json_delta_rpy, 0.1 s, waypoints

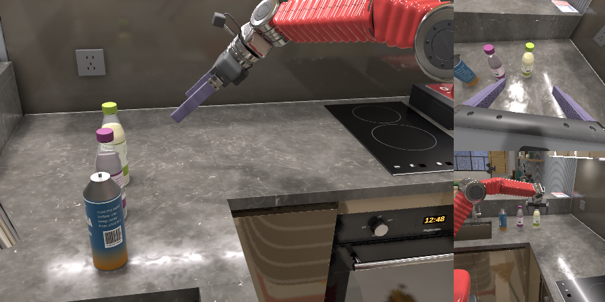R 664 462 1098, 22 67 -71, 95 -31 0, 128. Camera -326 540 1479, 88 -16 -45, -17 -99 1

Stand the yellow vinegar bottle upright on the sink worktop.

{"done": true}
